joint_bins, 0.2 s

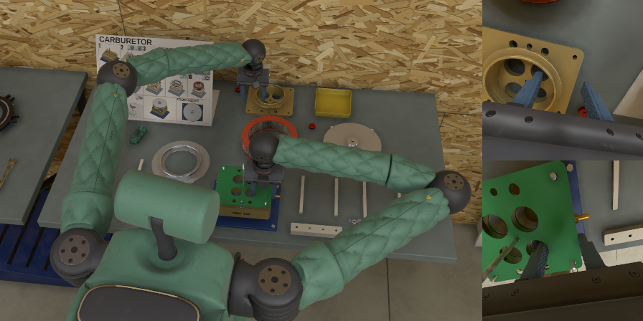R joints 93 51 -84 141 97 -93 -95, 484 -145 105, 0 1 -100, 10 -100 -1, 48. L joints 105 12 -118 66 -66 74 53, 954 -19 46, 0 0 -100, -9 100 0, 62. Torso joints 531. Base. Camera -575 -334 1512, 63 15 -76, 21 -98 -2

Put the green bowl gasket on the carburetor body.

126 128 127 128 126 129 128 88 127 128 128 128 127 127 128 145 128 128 128 128
